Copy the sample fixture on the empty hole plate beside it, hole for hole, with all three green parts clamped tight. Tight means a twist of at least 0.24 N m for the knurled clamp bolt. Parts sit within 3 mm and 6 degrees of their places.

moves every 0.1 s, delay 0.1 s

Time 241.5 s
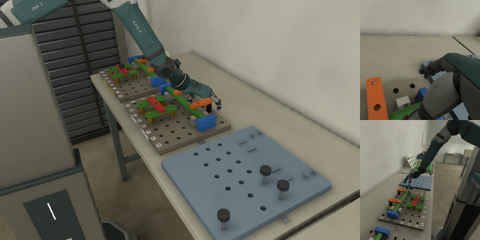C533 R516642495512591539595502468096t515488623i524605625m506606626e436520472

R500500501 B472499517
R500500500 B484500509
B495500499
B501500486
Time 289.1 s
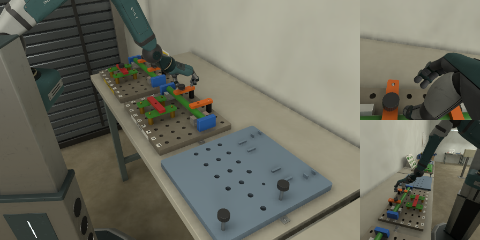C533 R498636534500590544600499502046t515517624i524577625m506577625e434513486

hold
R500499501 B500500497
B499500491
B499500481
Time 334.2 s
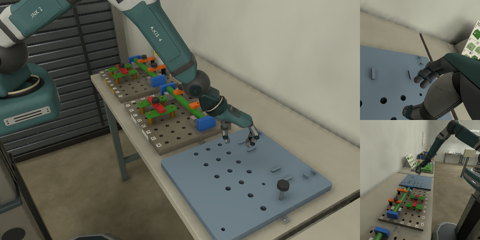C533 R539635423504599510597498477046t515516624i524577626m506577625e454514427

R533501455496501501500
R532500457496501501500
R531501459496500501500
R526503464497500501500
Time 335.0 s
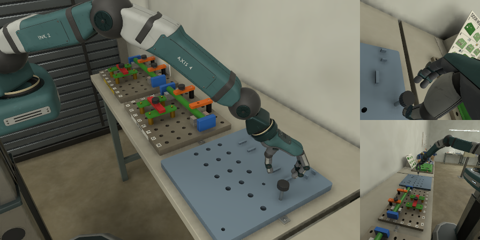C533 R562639393500600501597501476046t515516624i524577626m506577625e461538414

R501523498
R500515499
hold
hold
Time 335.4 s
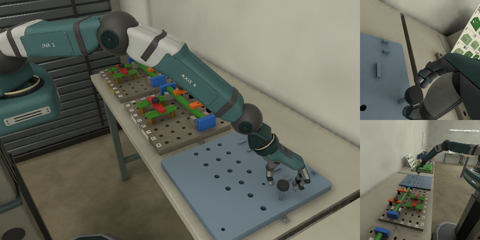C533 R563648392500600500597500476046t515516624i524577626m506577625e463546413

hold
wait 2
Rt500506500i500493500m500494500
R499500500t500512500i500488500m500488500
Rt500508500i500492500m500492500
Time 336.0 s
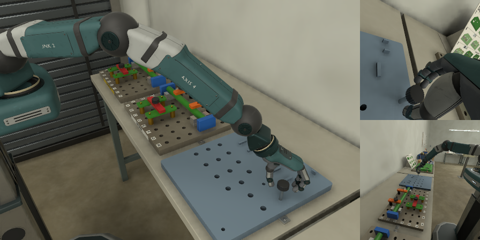C533 R563649392500600500597500476043t515517625i524575626m506576625e463546413

Rt501510498i499495499m500496499
Rt502521494i498490497m500491497
Rt503529489i498485495m499487494
Rt502527490i498484495m499487495
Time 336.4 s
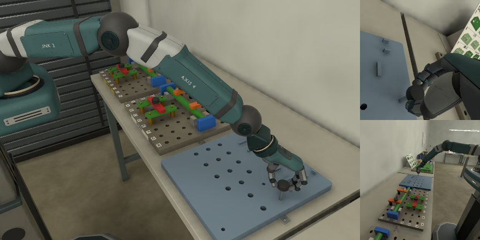C533 R562649392500600500597500476025t515527624i524568625m506568625e463546413

R499498501t502526491i498484495m499487495
R499496501t502525491
R499493500t502523492i498485496m500488496
R500492500t502521493i498487496m501490496
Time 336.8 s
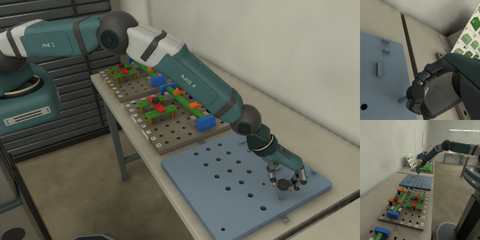C533 R562648392500600500597500476024t515528624i524567625m505566624e463545413

R500491500t501519494i499488497m501491497
R500489500t501517495i499489497m500492497
R500483500t501516496i499490498m500493498
R500478501t501515496i498491498
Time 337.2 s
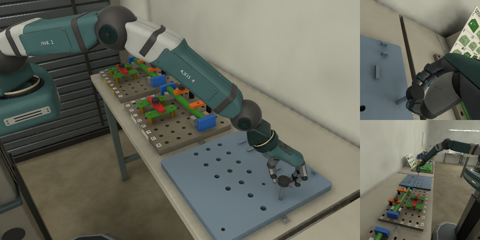C533 R562644392500600500597500476024t515528624i525567625m506567625e462542413

R499473504500499500500t501514496i498492498m500494498
R496473509t501513497
R492479519500497500500
R488486529500496501500
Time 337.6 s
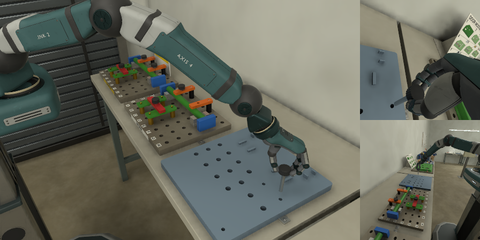C533 R562634394500600500597500476025t515527624i524567626m506567625e460534415

R484491540500494501500i499493498m500495498
R481493547500493500500
R478494552500492500500
R478493553500492500500
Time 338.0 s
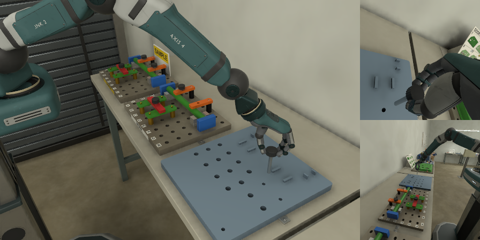C533 R555630409500600499599499484025t515527624i524567625m506567625e457523421

R478493553500491501500
R478494554500491501500
R478494554500491501500
R478494554500490500500
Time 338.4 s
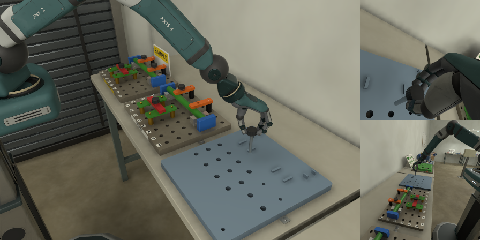C533 R546627430500600499600500497025t515527624i524567625m507567625e453513431

R478494555500490500500
R478494554500490500500
R478494555500490501500
R478493554500490501500
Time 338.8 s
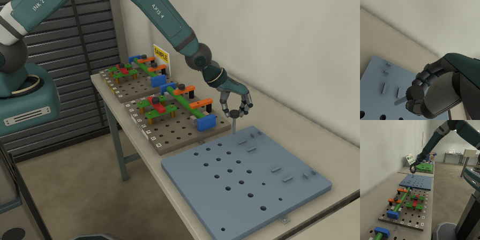C533 R536625452501600499599499511025t515527624i524567625m507567625e449507440

R477494554500489500500
R478493555500489500500
R478494555500489500500
R478494555500489500500
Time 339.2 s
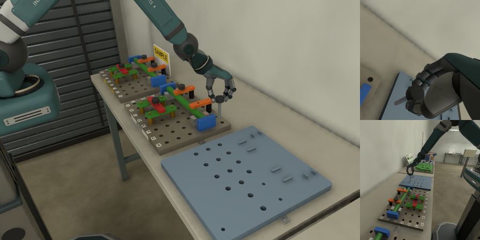C533 R527622474501600498596499527025t515527624i524567625m507567625e444503449

R477494554500489500500
R477493553500489500500
R479495549500490500500
R482498543500492500500
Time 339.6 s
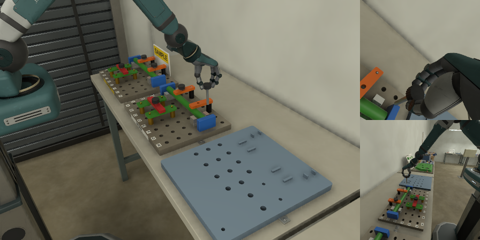C533 R516619498502600498590499544025t515527624i524567625m507567625e438501460

R487505532501494500500
R490512522501496500500
R494517513
R497517507500499500500
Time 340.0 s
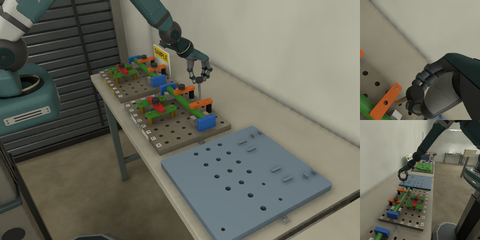C533 R512621509502600499586499550025t515527624i524567625m507567625e437502464

R499511502
hold
hold
R500499500500500500500
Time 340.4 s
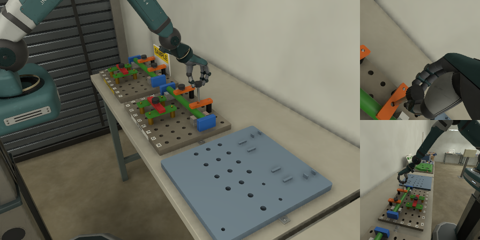C533 R511626511502600499586499551025t515527624i524567625m507567625e439505466

hold
R500501501501501501500
R500501501501503502500
R500501500501502502500
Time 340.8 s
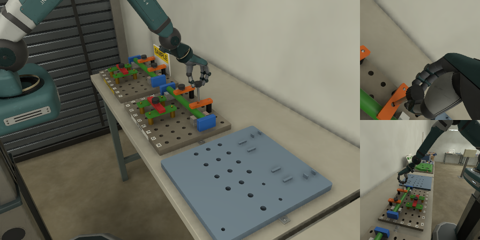C533 R511627511501600499586500550025t515527624i524567625m507567625e439505466

R500501500
R500503500
R500506500
R500508500
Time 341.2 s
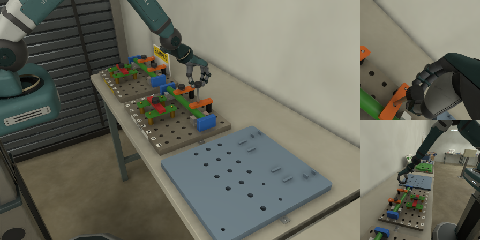C533 R511628511500600500587500549025t515527624i524567625m507567625e439506467

R500508500
R500508500
R500508500
R499511499
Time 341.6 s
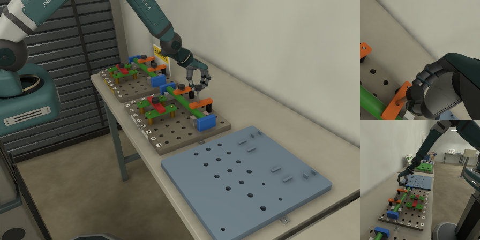C533 R511631511500600500587500549025t515527624i524567625m507567625e441508467

R499513499
R500512499
R501511499
R501511499500501500500
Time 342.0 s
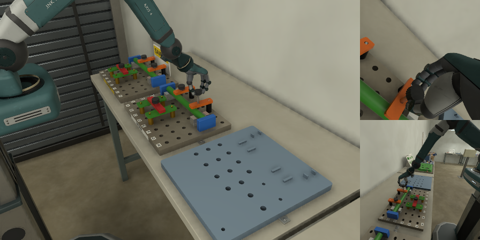C533 R511636511500600500587500549025t515527624i524567625m507567625e443511468

R501510499
R501508499
R500506499
hold
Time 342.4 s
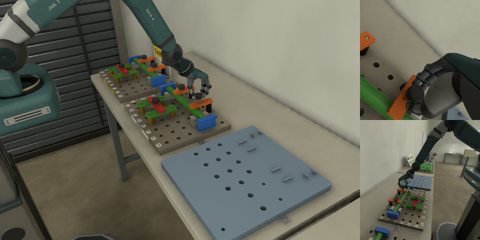C533 R511640511500600500588500548025t515527624i524567625m507567625e445515469

R500501500
hold
hold
R500501499499498499500
R500502499498497499500
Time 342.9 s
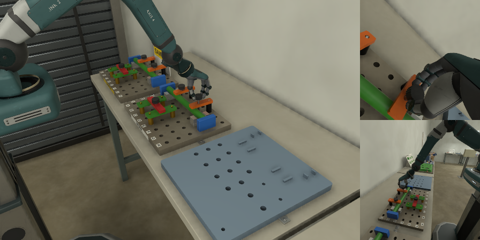C533 R511641511500600500587500548025t515527624i524567625m507567625e445515469

hold
R500501499
R500504499
R500507499
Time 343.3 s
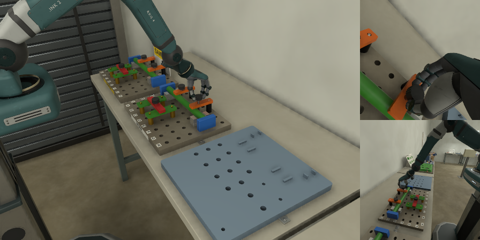C533 R511641510501600498586500551025t515527624i524567625m507567625e445515470

R500506500
hold
hold
Rt501507498i499496499m500497499
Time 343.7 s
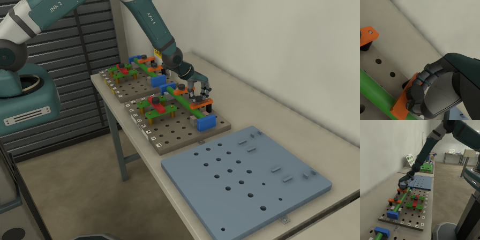C533 R511643510501600498586500551026t515526624i524567625m507567625e446517470

Rt500499500i500499500m500499500
Rt500498500i500502500m500502500
Rt500496500i500504500m500504500
Rt500490500i500511500m500511500
Rt500489500i500512500m500512500
R500499500t500493500i500508500m500507500
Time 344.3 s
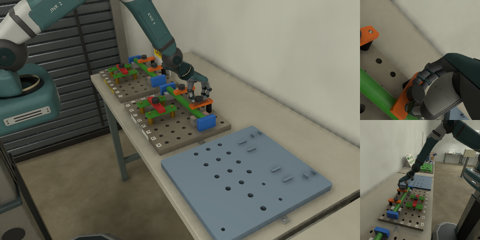C533 R511644510500600498586501551036t515521624i524572626m507572625e446517470

Ri500502500
hold
hold
R505499505
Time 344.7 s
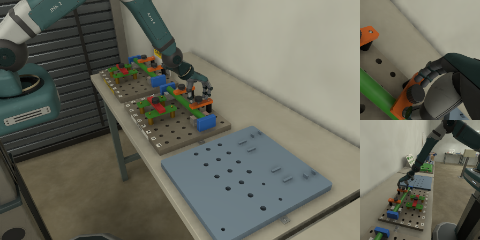C533 R511643510500600498586500551050t515514624i524579626m507579625e446517470

R512499513501501500500
R515499517502501500500
R511500515501500500500
R509499512t502507500
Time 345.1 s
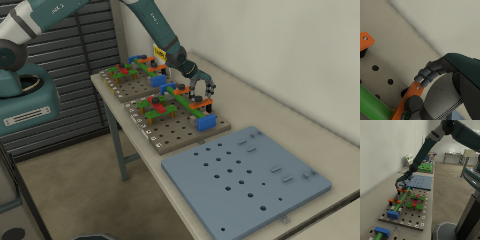C533 R515643515500600500587500550059t514506624i524579626m507579625e447519471

R510499509t501512500
R512500506t499516500
R514500503t496518500
R514500499500501499500t492518499
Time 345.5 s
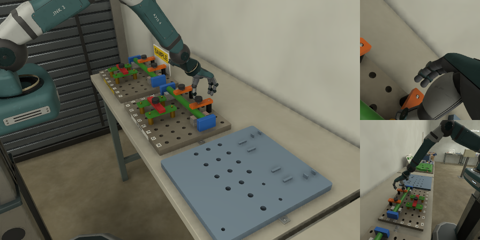C533 R518643518500600500586500550057t523508625i524579626m507579625e447522473

R512500494500501500500t490513499
R507501491500502500500t489505499
R503501490t493499500
R499500491500501499500t497494500
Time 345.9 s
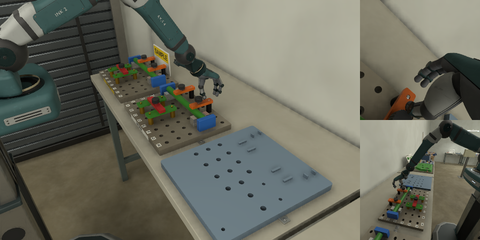C533 R523643515500600500588500548040t514524623i524579626m507579625e449523471

R497499491500501500500t501492501
R494500491500501500500t503490501
R491501492t503489501
R488502495t504488501
